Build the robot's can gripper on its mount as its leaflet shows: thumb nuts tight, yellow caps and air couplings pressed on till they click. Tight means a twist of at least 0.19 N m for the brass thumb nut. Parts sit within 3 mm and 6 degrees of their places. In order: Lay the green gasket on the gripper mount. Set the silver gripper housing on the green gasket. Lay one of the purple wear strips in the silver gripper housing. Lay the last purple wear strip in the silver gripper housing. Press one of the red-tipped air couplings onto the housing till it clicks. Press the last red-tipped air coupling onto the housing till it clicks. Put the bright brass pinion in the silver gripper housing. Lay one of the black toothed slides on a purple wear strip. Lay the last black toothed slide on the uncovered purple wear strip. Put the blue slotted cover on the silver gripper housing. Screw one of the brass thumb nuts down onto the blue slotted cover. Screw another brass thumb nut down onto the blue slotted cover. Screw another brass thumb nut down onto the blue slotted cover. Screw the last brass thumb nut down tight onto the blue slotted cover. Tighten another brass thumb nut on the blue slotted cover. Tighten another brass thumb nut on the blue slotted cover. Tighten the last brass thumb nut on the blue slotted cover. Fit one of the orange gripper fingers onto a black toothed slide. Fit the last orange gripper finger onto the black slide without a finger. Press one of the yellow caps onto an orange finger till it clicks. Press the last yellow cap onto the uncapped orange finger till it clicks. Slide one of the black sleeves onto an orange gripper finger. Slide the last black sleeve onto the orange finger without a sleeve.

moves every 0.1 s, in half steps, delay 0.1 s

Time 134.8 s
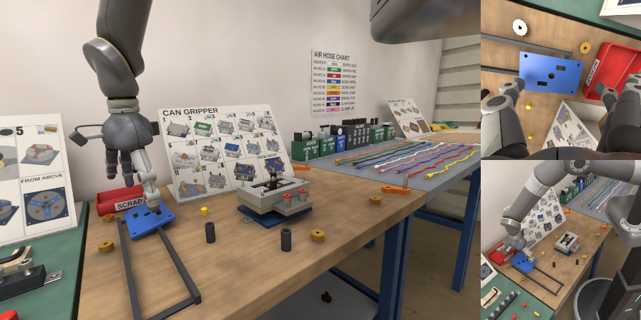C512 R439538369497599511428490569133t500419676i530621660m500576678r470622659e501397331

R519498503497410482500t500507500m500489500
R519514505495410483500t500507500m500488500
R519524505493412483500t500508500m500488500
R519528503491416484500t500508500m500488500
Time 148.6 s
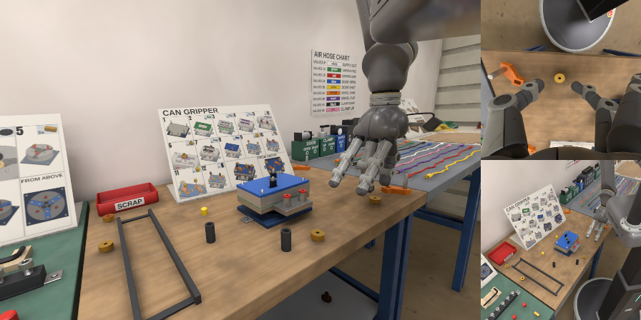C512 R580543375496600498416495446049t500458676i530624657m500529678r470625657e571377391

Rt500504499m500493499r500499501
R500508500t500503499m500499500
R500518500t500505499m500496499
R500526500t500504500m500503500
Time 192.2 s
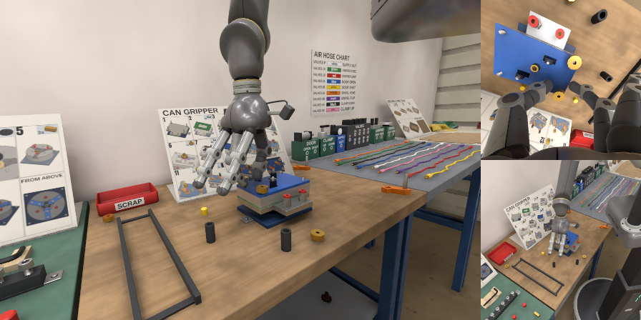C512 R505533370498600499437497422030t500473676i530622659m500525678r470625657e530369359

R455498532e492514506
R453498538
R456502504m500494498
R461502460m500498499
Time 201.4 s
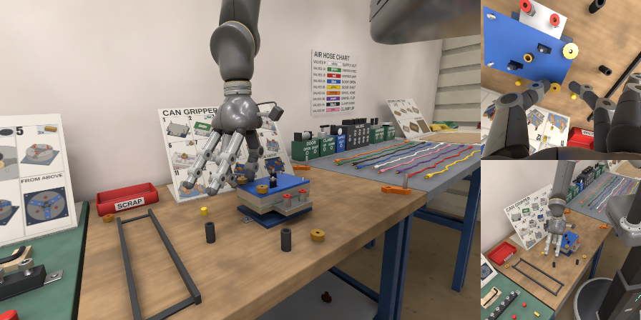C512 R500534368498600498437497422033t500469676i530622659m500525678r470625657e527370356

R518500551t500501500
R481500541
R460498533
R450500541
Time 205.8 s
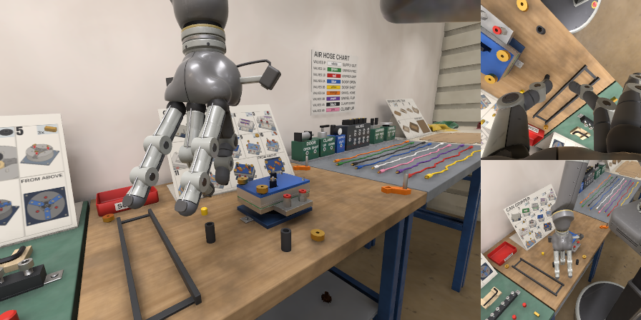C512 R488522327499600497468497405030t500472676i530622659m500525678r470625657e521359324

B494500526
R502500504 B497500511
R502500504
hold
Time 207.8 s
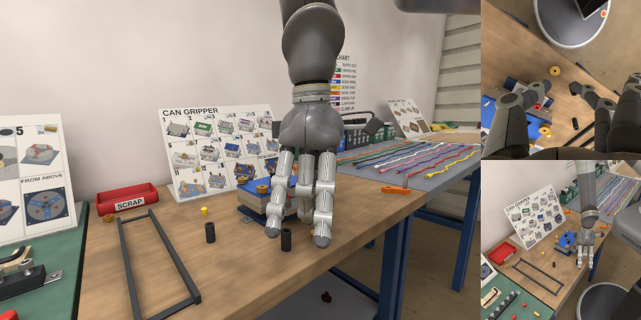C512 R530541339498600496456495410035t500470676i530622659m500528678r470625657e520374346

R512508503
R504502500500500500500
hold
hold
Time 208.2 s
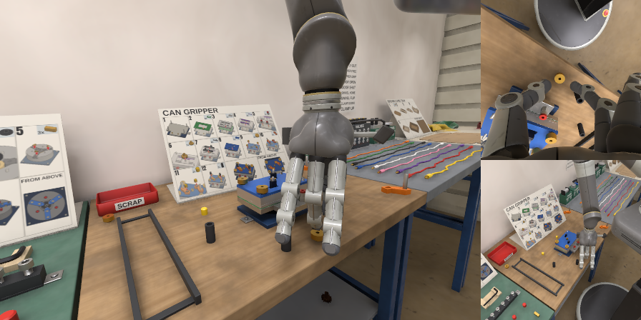C512 R533543340498600496454496411035t500470676i530622659m500528678r470625657e519377348

R500510500e497510508
R499520503
R499528503
R498530501
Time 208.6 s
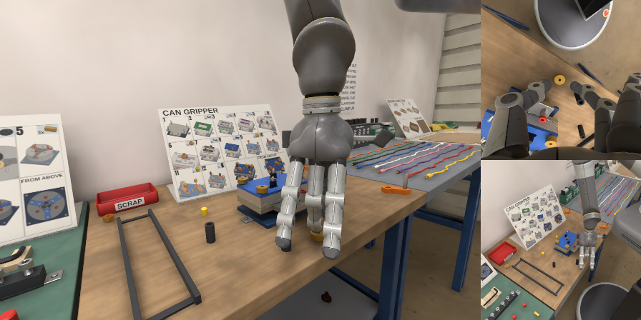C512 R533545340498600496454496411035t500470676i530622659m500528678r470625657e518379349

R498524501
R500516500
R501510502
R501506502
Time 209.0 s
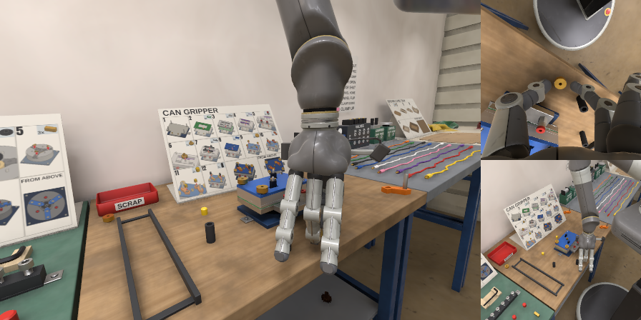C512 R532551340498600496454496411035t500470676i530622659m500528678r470625657e515385351

hold
R500502500
hold
hold
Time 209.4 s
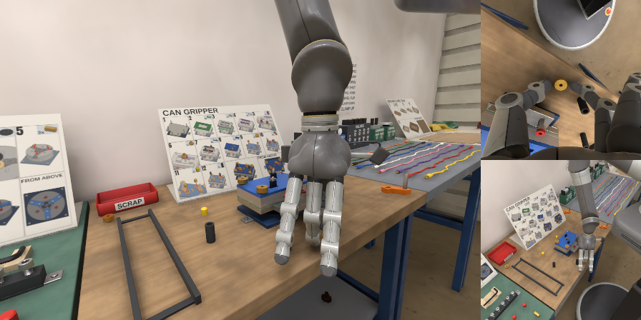C512 R532552341498600496454496411035t500470676i530622659m500528678r470625657e515386351

Rt500504500i500503498m500496500
Rt500505500m500495500
Rm500495500
Rt500505500m500495500
Rt500505500m500495500
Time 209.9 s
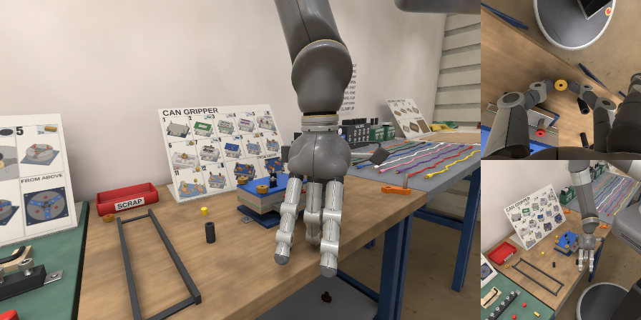C512 R532552341498600496454496411027t500473676i530624657m500524678r470625657e515386351

Rm500495500
Rt500505500m500495500
Rt500501500m500497499
R500500500t500504498i500496504m500492497r500496504
Rt500507497i500493506m500488495r500493506
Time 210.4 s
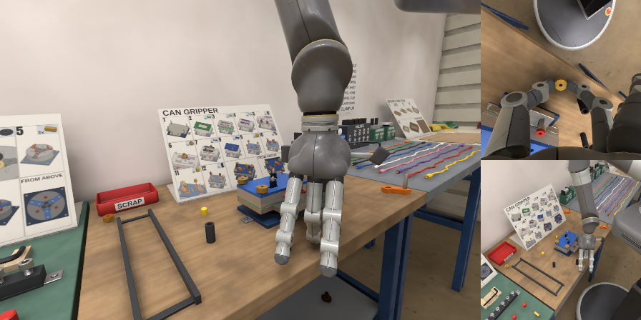C512 R532552341498600496454496411020t500477676i530625657m500520679r470625657e515386351

Ri500493506r500493506
Rt500508498i500492506m500488496r500492506
Ri500492506r500492506
Ri500492506r500492506
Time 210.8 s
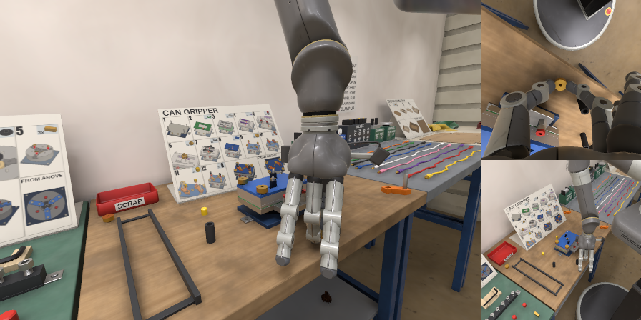C512 R532552341498600496454496411018t500478676i530617663m500519678r470617663e515386351

Ri500492505r500492505
Ri500492505r500492505
Ri500492505r500493504
Ri500492504r500492504
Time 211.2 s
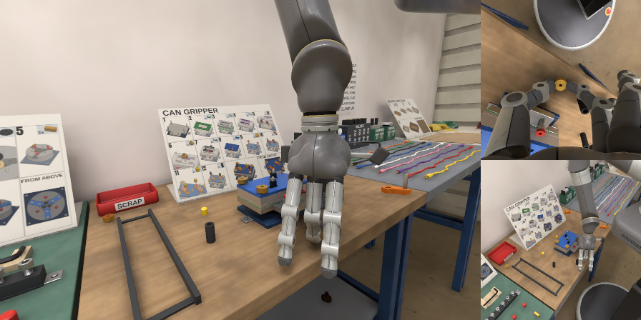C512 R532552341498600496454496411018t500478676i530607670m500519678r470607670e515386351

hold
R500498500i500496502r500494503
R500486500i500495502r500494503
R501472502500502500500
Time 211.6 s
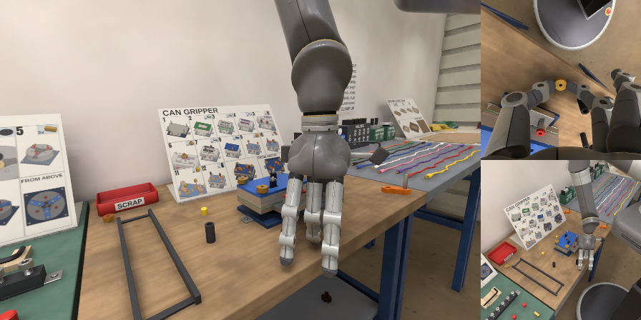C512 R532552341498600496454496411018t500478676i530599674m500519678r470599674e515386351

R503456512501506502500
R503446523500510500500
R504438544500520500500
R502436565500528500500
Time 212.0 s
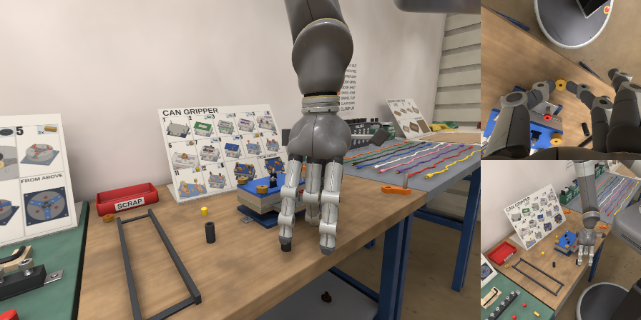C512 R533543343497600497450496413018t500478676i530595676m500519678r470595676e522376350

R497442580500530500500
R492452588498532501500
R488464594497532499500
R486474600499532498500
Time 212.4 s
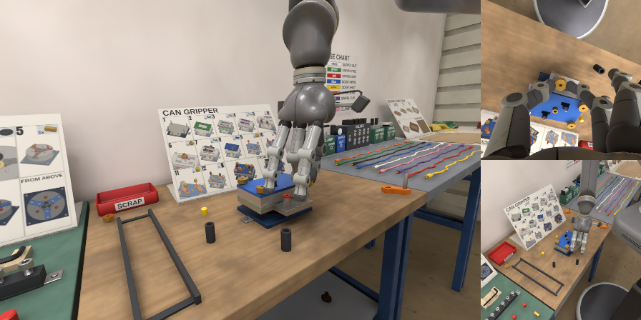C512 R532530359496600498432496427018t500478676i530595676m500519678r470595676e542363355

R483486601500534500500
R478498596500532500500
R478506579500526500500
R476512556500520500500e487524516
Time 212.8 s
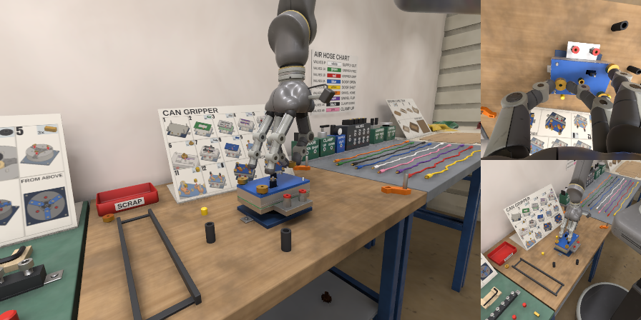C512 R529527381497600498416496446018t500478676i530595676m500519678r470595677e552363362

R484516529
R493516509503504501500
R501510502
hold
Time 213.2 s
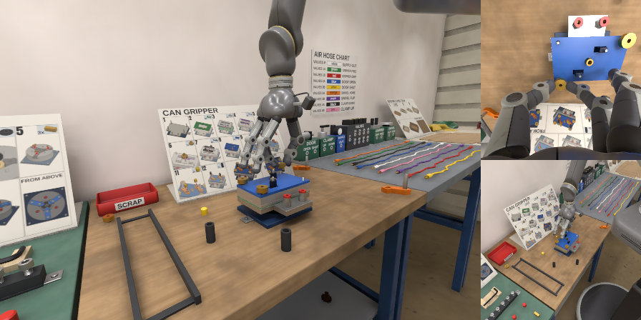C512 R525530389497600498411496454018t500478676i530595676m500519678r470595677e550368365

hold
hold
hold
hold
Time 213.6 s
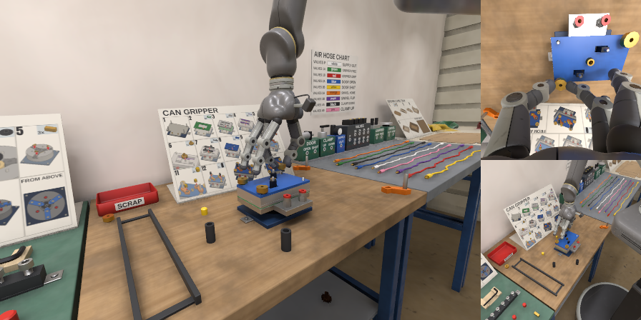C512 R525530389496600499411496454018t500478676i530595676m500519678r470595677e550368365

R500502500
R501506502
R501506502
R501506502
R500506500
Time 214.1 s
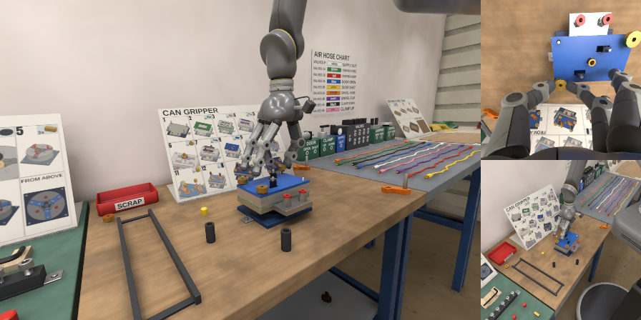C512 R525531389496600499411496454018t500478676i530595676m500519678r470595677e549369365

R502504499
R500504500
R500504500
hold
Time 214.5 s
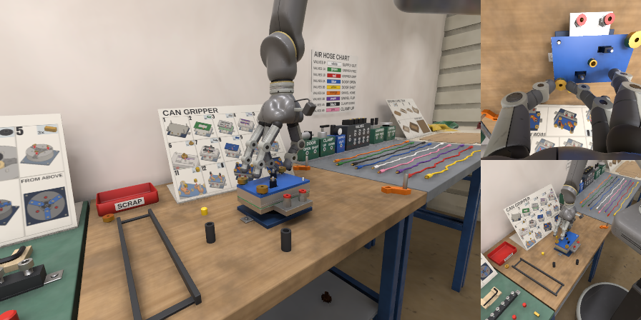C512 R525533389496600499411496454018t500478676i530595676m500519678r470595677e549370366

hold
R502502499499532498500
R502502499499564498500
R502502499500574500500
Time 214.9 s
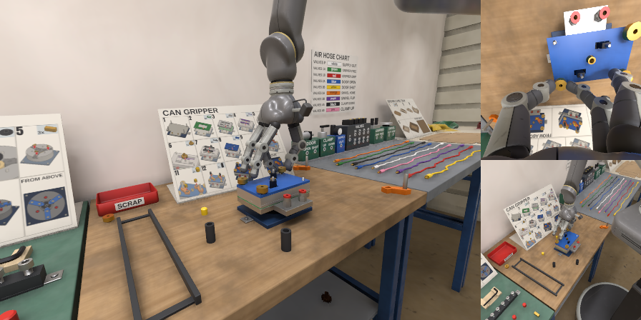C512 R525533389497600499405497470018t500478676i530595676m500519678r470595677e548370365

R502502499500574500500
R503502501500576500500
R502502499500576500500
R502502499500576500500
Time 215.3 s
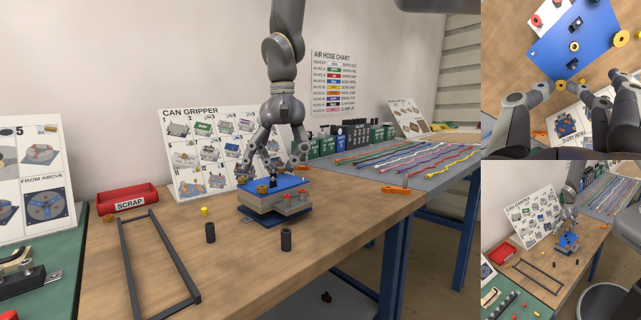C512 R526533389497600501404496526018t500478676i530595676m500519678r470595677e543370363

R502502499500570500500
R502502499500542500500
R502500499500514500500
hold
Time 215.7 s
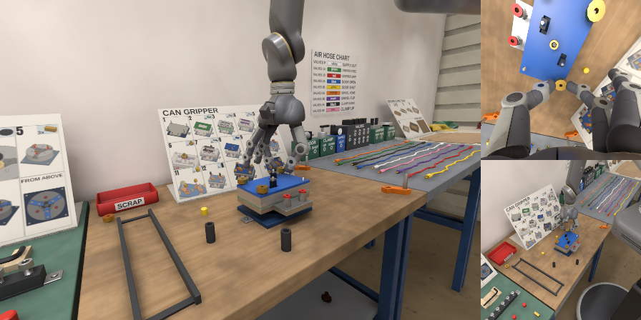C512 R526533389497600502422496562018t500478676i530595676m500519678r470595677e540370360

hold
R501502502t500506498m500491497
R499500509499500498500t500502499m500497499
R500500530t500499500m500501500
R496500547t500498500m500502500
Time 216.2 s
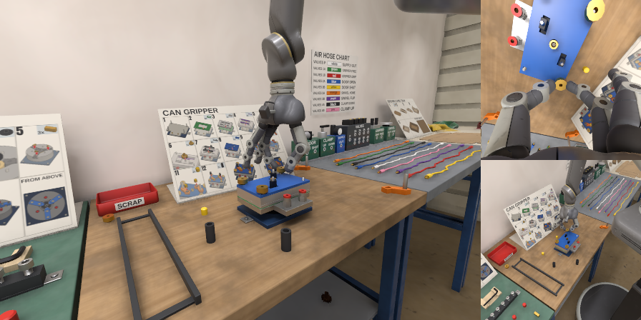C512 R526533389498600502422497562019t500478676i530595676m500520678r470595677e539370360

R486500519t500498499m500505500
R476500474t500498499m500506500
R460500454i500514493r500515492
R453500453i500520489r500519489
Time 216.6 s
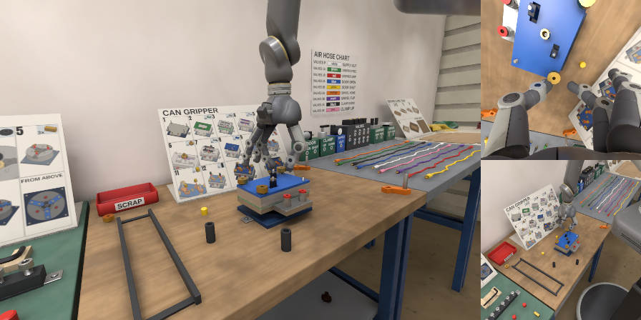C512 R525533392498600502422498562030t500470677i530595676m500523678r470595677e538371360

R490500456i500522486r500519489
R538502462t500504499i500515489r500516489
R550502496t500502500i500511492r500511491
R539502531t500501500i500507495
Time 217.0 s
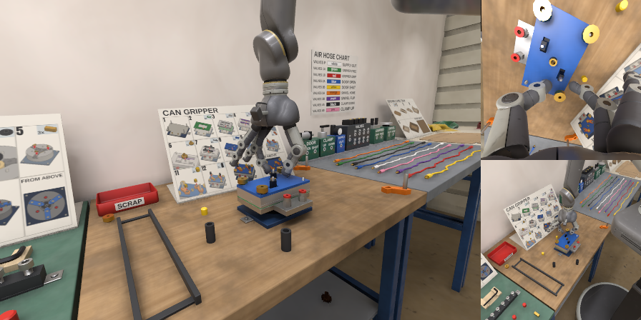C512 R523533382498600502422497562031t500471676i530617663m500526678r470617664e536369357

R533502542r500505496
R537500541i500501499m500495499r500503497
R506498543i500501499m500493499
R463498540r500505496
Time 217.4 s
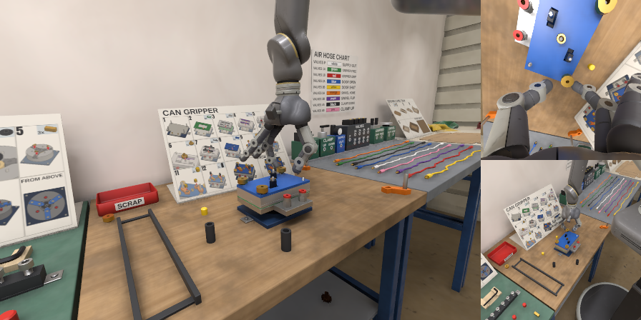C512 R531533390498600502421497562033t500472676i530623659m500529679r470620661e543369362

R449500509i500503497m500499500r500505496
R464500472
R467498453m500501500r500504497
R457500451i500503497
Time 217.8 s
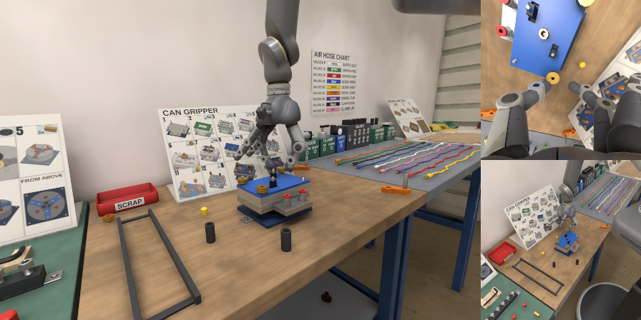C512 R525533393499600502422498562033t500468677i530623659m500525678r470623659e539371361

R486502454t500506499
R533502460t500505499
R551498493t500502500
R541498530t500500499
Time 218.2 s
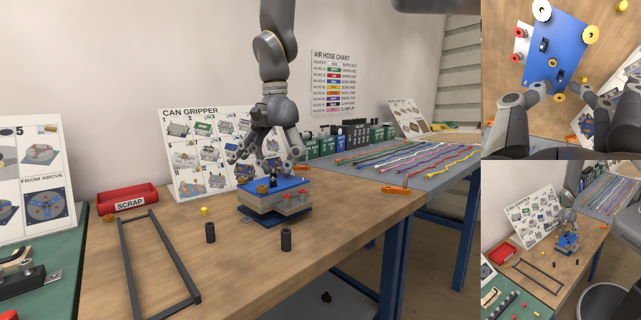C512 R523533382498600502422497562030t500472676i530622659m500526678r470624658e536369357

R534502544t500499500
R537504545m500494499
R504502544m500493498e492514508
R463500540m500496499e465518494
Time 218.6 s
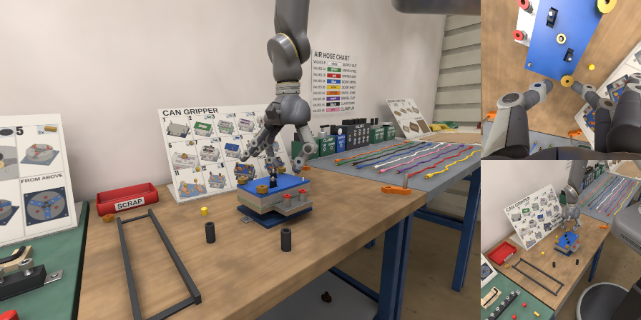C512 R531533390498600502421497562032t500473676i530622659m500528679r470624658e543370362

R448500505m500499500e464508483
R462500466m500501500e471498478
R464498452e471494473
R459500455t500505499m500501500e471496473
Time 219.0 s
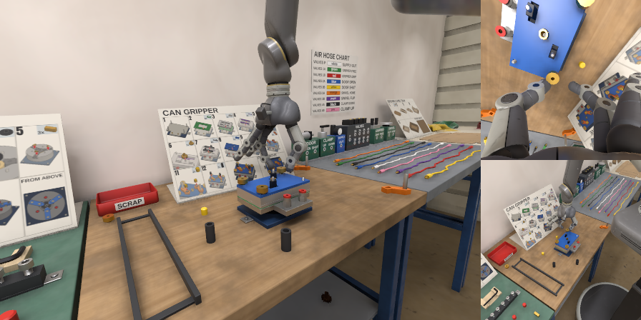C512 R524533392499600501422498562034t500468677i530622659m500525678r470624658e537371360

R492502456t500507499e494490487
R539502459e521484504
R553498492t500502500e533490516
R539496531e534500523
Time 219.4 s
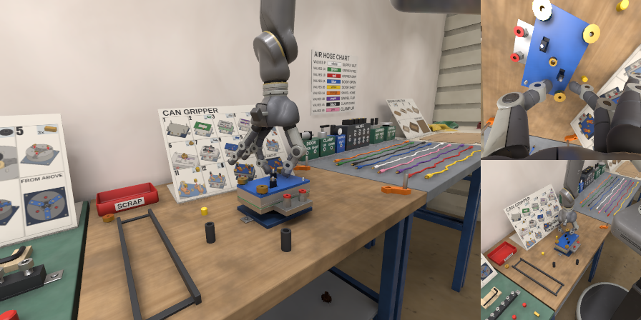C512 R523534382498600502422497562030t500472676i530622659m500526678r470624658e535369357

R532500545t500499500m500499500e533504525
R537502545m500494499e528506525
R506502545m500492499e501512513
R463500540m500496499e476518500
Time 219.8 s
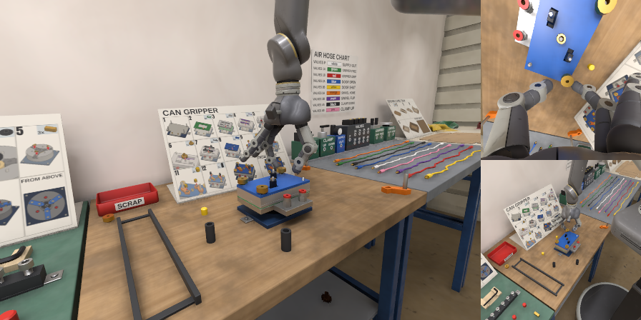C512 R531533390498600502421497562033t500472676i530622659m500528679r470624658e542370362

R449500507m500499500e468510486
R461500469m500501500e468498477
R464500452e469494474
R457500451t500505499e471496473
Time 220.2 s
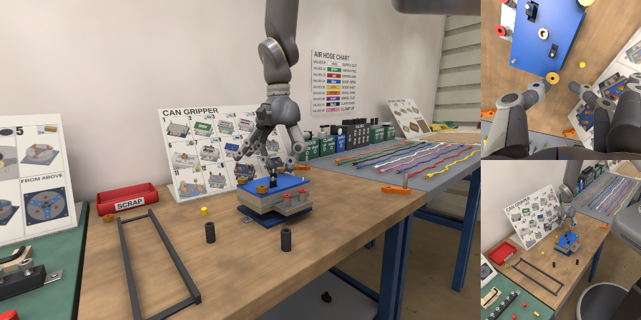C512 R525533392499600502422498562034t500468677i530622659m500525678r470624658e537371360

R489502455t500507498e494490485
R537502460t500506499e520486502
R551498493t500502500e531492517
R536498528e528500520
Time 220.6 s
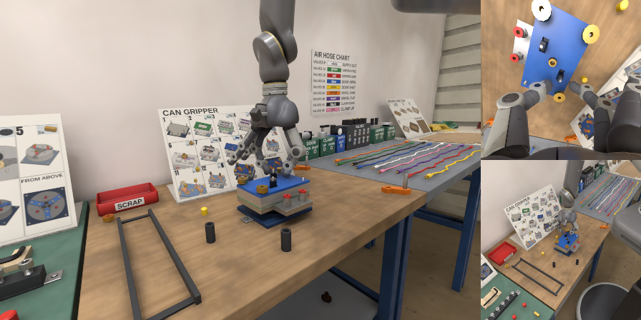C512 R525534382498600502422497562029t500473676i530622659m500526678r470624658e537369358

R515500529t500499500e515504515
Rm500495499e505502507
hold
Rm500494499
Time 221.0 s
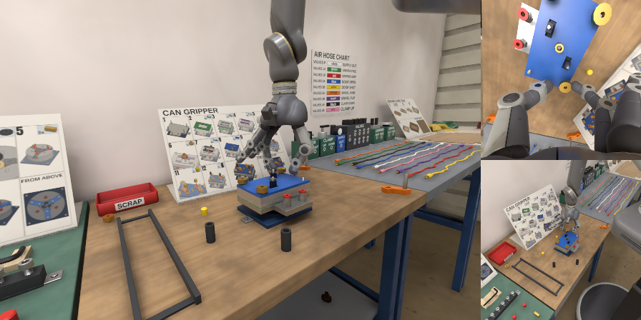C512 R527533386498600502421497562034t500473676i530622659m500530679r470624658e539369360

R504500500m500492498
R519500514m500491498
R532500530m500491497
R507500541m500490497
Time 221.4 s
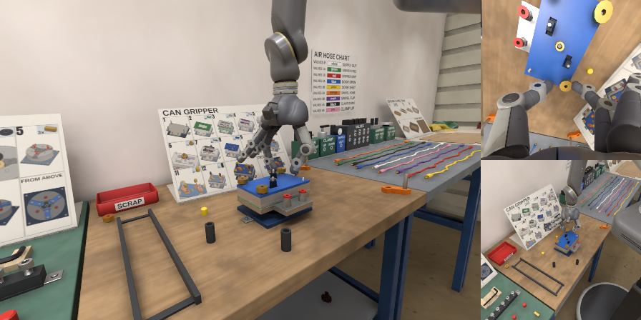C512 R528533388498600502421497562034t500472676i530622659m500530679r470624658e540369361

R465500541m500492498
R453500512m500501501
R461502471m500504501
R465500454
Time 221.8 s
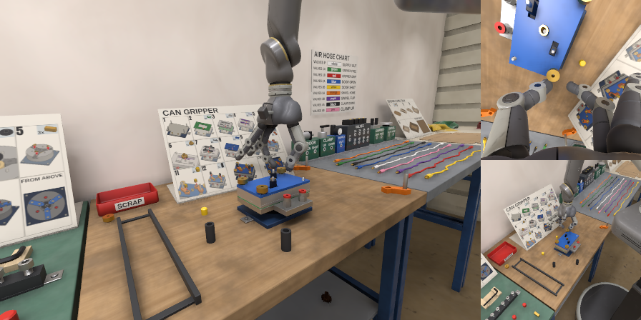C512 R525533394498600502422498562027t500471676i530622659m500521677r470624658e538372361

R456502454t500505499m500503501
R487502455t500507499
R536502456t500506499
R554500488t500502500
